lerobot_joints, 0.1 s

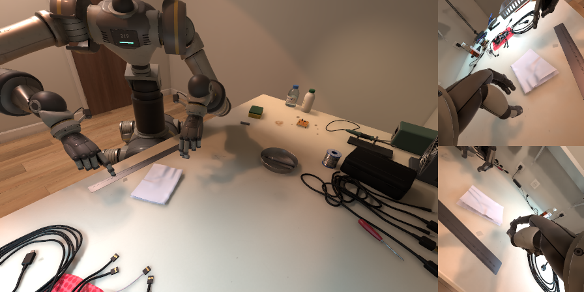R joints 100 41 -94 108 -129 38 -151, 645 -21 805, 9 11 -99, 62 77 14, 0, tips 27 66 80, 24 92 102, 5 34 54, -8 32 49, -18 31 46. L joints 35 31 -4 128 34 -93 9, 573 226 820, -6 1 -100, -96 28 6, 33, tips 13 -16 105, 20 -62 105, 5 -63 105, -8 -34 55, -18 -33 50. Torso joints 147. Camera 1106 242 1202, -82 13 -56, 10 99 7
{"right_j1.pos": 100.2, "right_j2.pos": 41.3, "right_j3.pos": -94.1, "right_j4.pos": 108.1, "right_j5.pos": -128.9, "right_j6.pos": 37.6, "right_j7.pos": -150.7, "right_grip.pos": 0, "right_thumb_x.pos": 27.5, "right_thumb_y.pos": 65.7, "right_thumb_z.pos": 79.7, "right_index_x.pos": 24.5, "right_index_y.pos": 92.4, "right_index_z.pos": 102.3, "right_middle_x.pos": 4.5, "right_middle_y.pos": 33.6, "right_middle_z.pos": 54.0, "right_ring_x.pos": -8.3, "right_ring_y.pos": 31.8, "right_ring_z.pos": 49.3, "right_little_x.pos": -18.3, "right_little_y.pos": 31.5, "right_little_z.pos": 45.6, "left_j1.pos": 35.0, "left_j2.pos": 31.3, "left_j3.pos": -4.2, "left_j4.pos": 128.5, "left_j5.pos": 34.5, "left_j6.pos": -93.2, "left_j7.pos": 9.0, "left_grip.pos": 42, "left_thumb_x.pos": 12.5, "left_thumb_y.pos": -16.5, "left_thumb_z.pos": 104.6, "left_index_x.pos": 19.9, "left_index_y.pos": -62.5, "left_index_z.pos": 105.2, "left_middle_x.pos": 4.9, "left_middle_y.pos": -62.6, "left_middle_z.pos": 105.0, "left_ring_x.pos": -8.1, "left_ring_y.pos": -33.7, "left_ring_z.pos": 55.5, "left_little_x.pos": -18.1, "left_little_y.pos": -33.0, "left_little_z.pos": 50.2, "t1.pos": 147.2}

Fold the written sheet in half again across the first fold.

{"right_j1.pos": 103.1, "right_j2.pos": 46.5, "right_j3.pos": -96.0, "right_j4.pos": 111.1, "right_j5.pos": -125.1, "right_j6.pos": 36.0, "right_j7.pos": -153.3, "right_grip.pos": 0, "right_thumb_x.pos": 27.8, "right_thumb_y.pos": 65.7, "right_thumb_z.pos": 80.2, "right_index_x.pos": 24.5, "right_index_y.pos": 92.6, "right_index_z.pos": 102.3, "right_middle_x.pos": 4.4, "right_middle_y.pos": 33.5, "right_middle_z.pos": 54.4, "right_ring_x.pos": -8.4, "right_ring_y.pos": 32.1, "right_ring_z.pos": 48.8, "right_little_x.pos": -18.0, "right_little_y.pos": 31.2, "right_little_z.pos": 46.4, "left_j1.pos": 28.7, "left_j2.pos": 34.7, "left_j3.pos": 6.0, "left_j4.pos": 129.7, "left_j5.pos": 40.7, "left_j6.pos": -86.3, "left_j7.pos": 4.1, "left_grip.pos": 67, "left_thumb_x.pos": 12.5, "left_thumb_y.pos": -4.4, "left_thumb_z.pos": 104.5, "left_index_x.pos": 19.9, "left_index_y.pos": -74.0, "left_index_z.pos": 105.2, "left_middle_x.pos": 4.9, "left_middle_y.pos": -74.2, "left_middle_z.pos": 105.0, "left_ring_x.pos": -8.2, "left_ring_y.pos": -33.1, "left_ring_z.pos": 55.2, "left_little_x.pos": -18.4, "left_little_y.pos": -33.0, "left_little_z.pos": 49.8, "t1.pos": 147.2}
